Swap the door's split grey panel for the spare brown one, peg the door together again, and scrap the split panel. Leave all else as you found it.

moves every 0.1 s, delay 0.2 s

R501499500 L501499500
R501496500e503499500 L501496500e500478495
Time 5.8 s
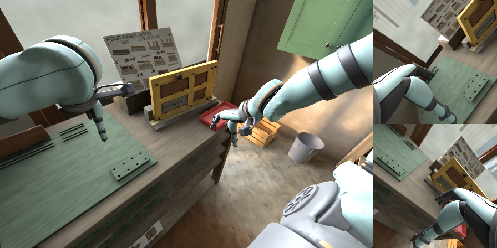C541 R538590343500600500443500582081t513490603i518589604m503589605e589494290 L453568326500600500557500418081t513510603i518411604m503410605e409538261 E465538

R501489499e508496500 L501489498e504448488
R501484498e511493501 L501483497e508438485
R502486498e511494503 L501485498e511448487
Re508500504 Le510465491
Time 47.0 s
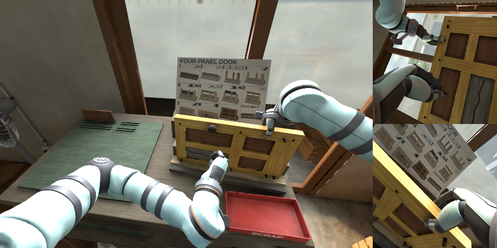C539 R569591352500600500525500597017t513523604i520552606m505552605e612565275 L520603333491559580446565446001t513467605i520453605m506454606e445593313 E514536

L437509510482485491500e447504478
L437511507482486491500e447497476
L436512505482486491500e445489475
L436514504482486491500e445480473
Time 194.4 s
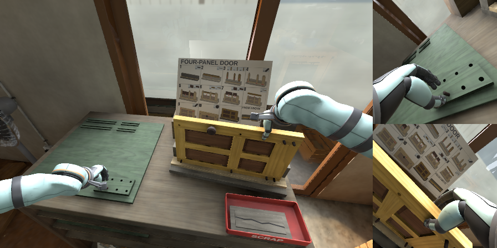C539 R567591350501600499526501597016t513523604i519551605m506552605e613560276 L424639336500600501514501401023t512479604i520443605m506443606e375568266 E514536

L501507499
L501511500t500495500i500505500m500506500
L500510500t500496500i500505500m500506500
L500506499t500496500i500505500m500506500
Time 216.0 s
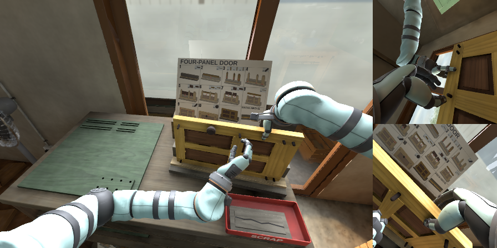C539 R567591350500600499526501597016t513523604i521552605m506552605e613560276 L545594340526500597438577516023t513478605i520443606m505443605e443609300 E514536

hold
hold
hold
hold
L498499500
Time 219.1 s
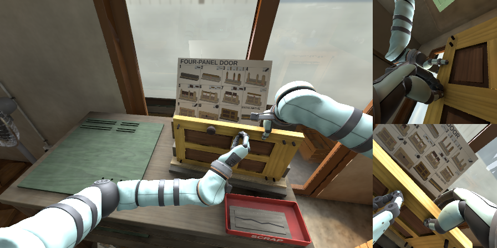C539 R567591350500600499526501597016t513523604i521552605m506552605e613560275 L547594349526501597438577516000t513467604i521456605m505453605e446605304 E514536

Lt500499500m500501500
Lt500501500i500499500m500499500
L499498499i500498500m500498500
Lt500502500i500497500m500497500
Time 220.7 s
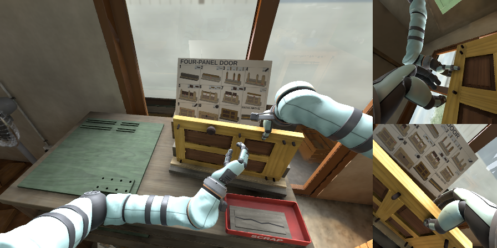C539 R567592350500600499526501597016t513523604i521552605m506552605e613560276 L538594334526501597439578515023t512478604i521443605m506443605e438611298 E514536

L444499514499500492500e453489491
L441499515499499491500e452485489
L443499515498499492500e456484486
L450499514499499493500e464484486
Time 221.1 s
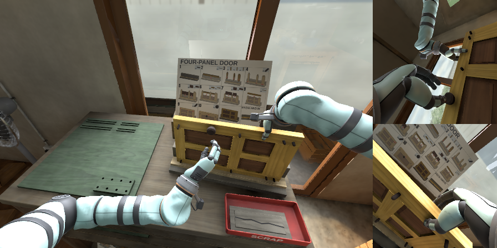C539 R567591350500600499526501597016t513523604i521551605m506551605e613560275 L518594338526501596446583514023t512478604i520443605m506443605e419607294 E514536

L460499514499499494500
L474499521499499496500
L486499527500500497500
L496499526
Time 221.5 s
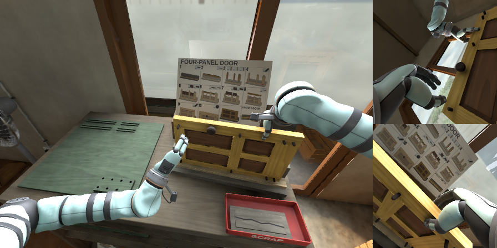C539 R567592350500600499526501597016t513523604i521551605m506551605e613560275 L497594345526501597455589511023t512478604i520443605m506443605e403600289 E514536

L502498520
L503499510
hold
hold
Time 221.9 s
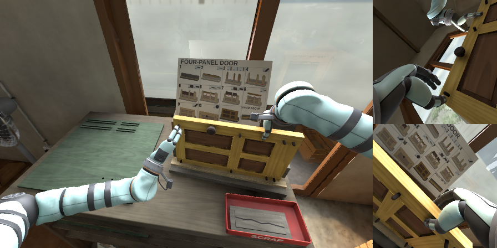C539 R567592350501600499526501597016t513523604i521551605m506551604e613560275 L494594356526500596458590511023t512478604i520443605m506443605e403599291 E514536

hold
hold
hold
hold
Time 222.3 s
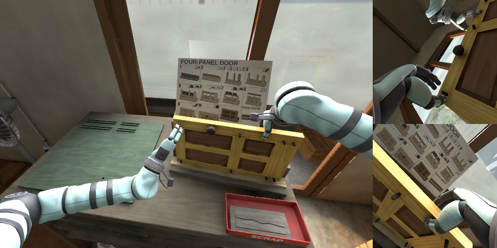C539 R567592350501600499526501597016t513523604i521551605m506551604e613560275 L494594357526500597458590511023t512478604i520443605m506443605e404599292 E514536

L501498499
hold
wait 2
L501499504t500495500i499504500m500505500
L502499509
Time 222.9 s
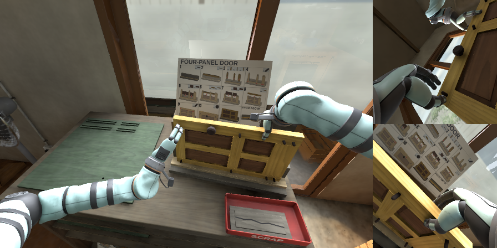C539 R567592350501600499526501597016t513523604i521551605m506551604e613560275 L494594357526500597458590511023t512478604i520443605m506443605e404599292 E514536

L502499510t500495500i500504500m500505500
L502499507t500496500i500504500m500505500
Lt500496500i500504500m500505500
Lt500496500i500504500m500506500
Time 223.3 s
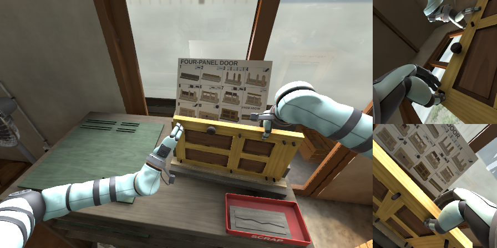C539 R567592350501600499526501597016t513523604i521551605m506551604e613560275 L495594360526500597458590511014t513474604i520447605m506448605e406599293 E514536

Lt500496500i500505500m500506500
Lt500496500i500505500m500502500
Lt500499500i500505500m500500499
Lt500501500i500505500
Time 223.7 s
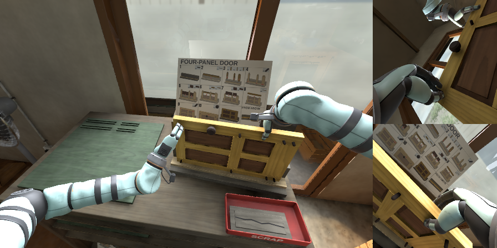C539 R567592350501600499526501597016t513523604i521551605m506551604e613560275 L495594361526500597458590511004t513469605i520452605m506453606e406599294 E514536

Lt500496498i500501499m500505498
Lt500496499
L499498500t500496499
Rt503523492i498490497m499489495 L499499501m499504499
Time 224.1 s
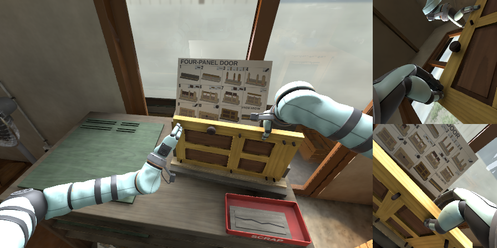C539 R567592350500600499526501597016t513523604i521551605m506551604e613560275 L495594361526500597458590511002t513469605i520456606m506453605e406599293 E514536

L500499502
L500499502i499501500
L500499502
hold
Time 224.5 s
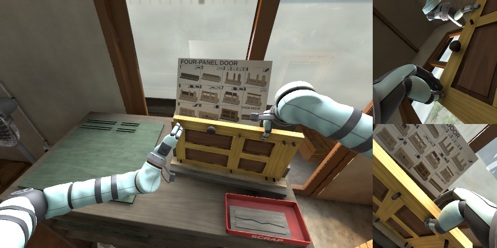C539 R567592350501600499526501597016t513523604i520552605m505552605e613560276 L495594362526500597458590511001t513468604i520455605m505454606e406599294 E514536

L500499500
hold
hold
L500499501
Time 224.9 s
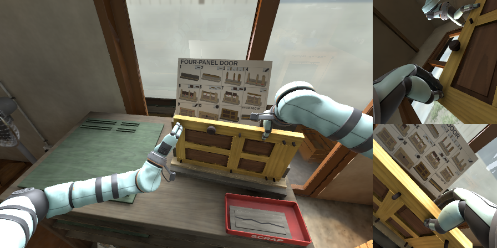C539 R567592350500600499526501597016t513523604i520552605m505552605e613560276 L495594362526500597458590511001t513468604i520455605m505454606e407599294 E514536

hold
L500499501
L500499501
hold
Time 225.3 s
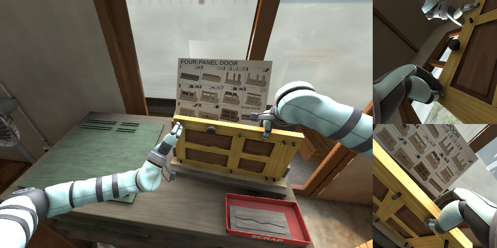C539 R567592350500600499526501597016t513523604i520552605m505551605e613560276 L495594363526500597458590511001t513468604i520455605m505454606e407599294 E514536

L500499500
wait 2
L500499500500499500500t500499500i500501500m500502499e502499503
Lt501500500i500501500m500501500
Lt500501500i500499500m500499500
Lt500502500i500498500m500498500
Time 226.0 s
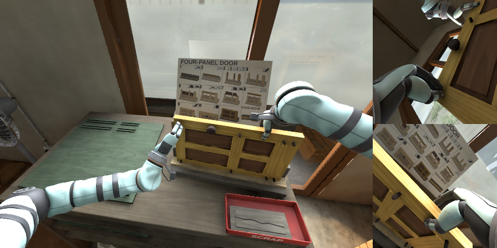C539 R567592350500600499526501597016t513523604i520552605m505552605e613560276 L495594363526500597458590511001t513468604i520455605m505454606e407598295 E514536

Lt500503500i500497500m500497500
Lt500503500i500497500m500497500
Lt500508500i500490500m500490499
L500498498t500513500i500486500m500485498
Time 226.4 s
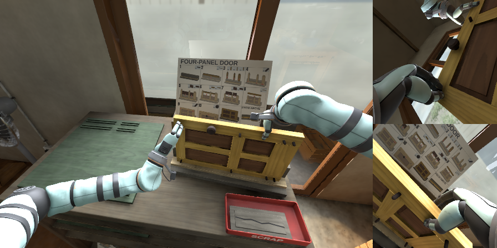C539 R567591350500600499526501597016t513523604i520552605m505552605e613560275 L495594363525500597458590511005t513470605i520453605m505452606e407598295 E514536

L498498492t500514500i500487500m500484499
L496498486t500512500m500492500
L495498483t500504500i500497500m500499501
L496499484
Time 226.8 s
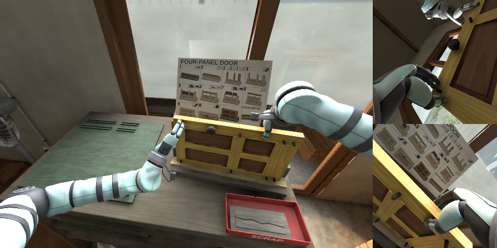C539 R567591350500600499526501597016t513523604i520552605m505551605e613560275 L495594362525500597458590511030t513481605i520440605m505438605e406598294 E514536

L498499490t500498500
hold
hold
hold
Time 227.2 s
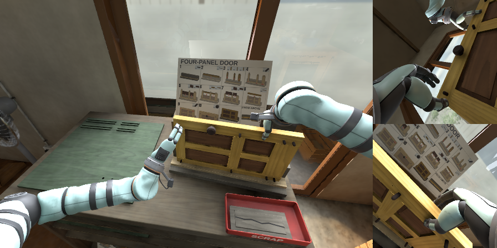C539 R567591350500600499526501597016t513523604i520552605m505551605e613560276 L494594356525500597458590511036t513485605i520437605m505436606e404599291 E514536

Rt502518495i498492498m499492497 L497498490t500503500i500498500m500498500
Rt501506499i499497499m500497499 L494497481t500507500i500493500m500493500
Rt500499500i500501500m500501500 L492497476i500494500e489498491
Ri501502500 L491496475e488496490
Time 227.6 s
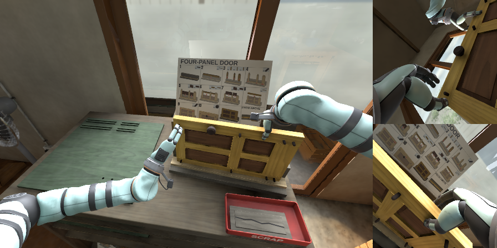C539 R567591350500600499526501597017t513522604i520552605m505551605e613560275 L493594354525500597458590511036t513485605i520436605m505436606e403599290 E514536

Rt501499500i501502500m500502500 L490495475e487497488
Rt501498500i500502500m500502500 L489494476e487496488
Rt501495500i500507500m500507500 L490495478
R500496499t500490500i500512500m500512500 L492495482
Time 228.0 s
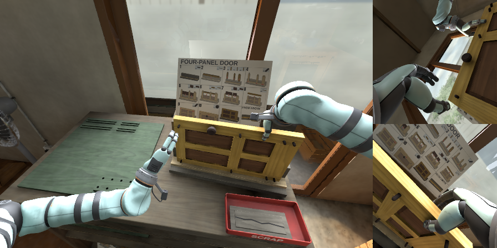C539 R567592350500600499526501597021t512520604i520554605m505553605e613560275 L489593344525501597457590510048t513491605i520431605m505430606e397598285 E514536

R500489498t500486500i500516500m500516500 L496496490
R501480498i500514500m500514500
R501473499
R501470497
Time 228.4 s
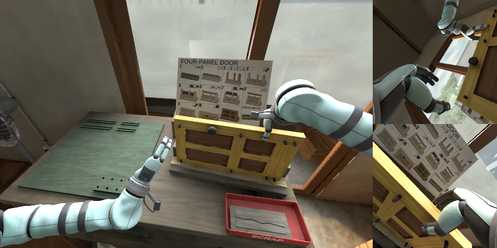C539 R567590350501600499526501597042t513511604i520566605m505566605e613559276 L486591337525501597457590511048t513491605i520431605m505430606e393596281 E514536

R500472491
R500476483
R501481474
R502484466
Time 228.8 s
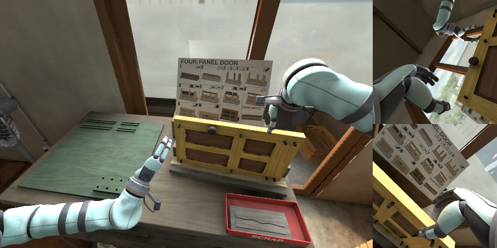C539 R567578349500600499526501597057t513505604i520574605m505574605e613552275 L486591337525500597458590511048t513491605i520431605m505430606e393596281 E514536

R503484462500500501500
R503484461
R502488468
R501491478
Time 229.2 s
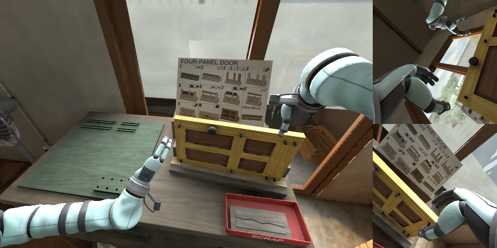C539 R567571336500600500526500597057t513504604i520574605m505574605e620545269 L486591337525500597458590511048t513491605i520431605m505430606e393596281 E514536

R500495489 L500499499
R499498496500499500500
hold
hold
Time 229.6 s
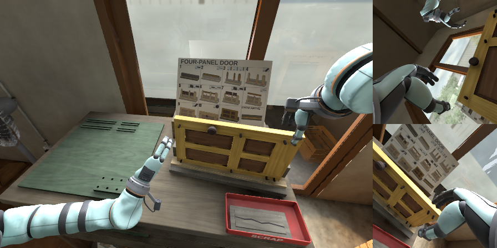C539 R568567326500600500526500597057t513504604i520574605m505574605e623540264 L486591337525500597458590511048t513491605i520431605m505430606e393596282 E514536

hold
hold
hold
L500498498
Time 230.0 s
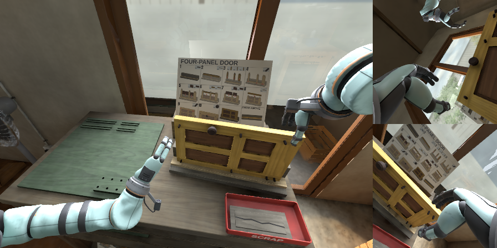C539 R568567326500600500525500597057t513504604i520574605m505574605e623540263 L486591337525500597458590511048t513491605i520431605m505430606e393596281 E514536

hold
hold
hold
hold
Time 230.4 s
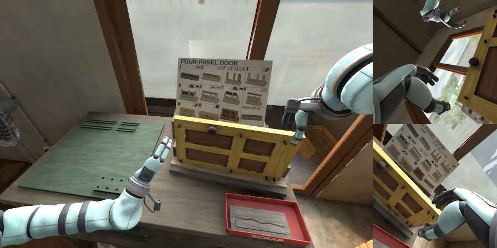C539 R568567326500600500525500597057t513504604i520574605m505574605e623540263 L486591337525500597458590511048t513491605i520431605m505430606e393596281 E514536

hold
hold
hold
hold
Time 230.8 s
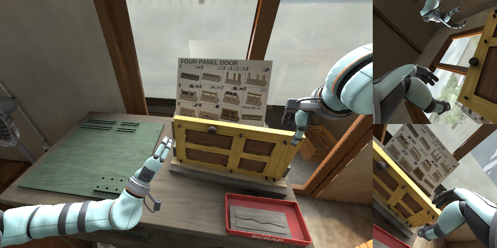C539 R568567326500600500525500597057t513504604i520574605m505574605e623540263 L486591337525500597458590511048t513491605i520431605m505430606e393596281 E514536

done
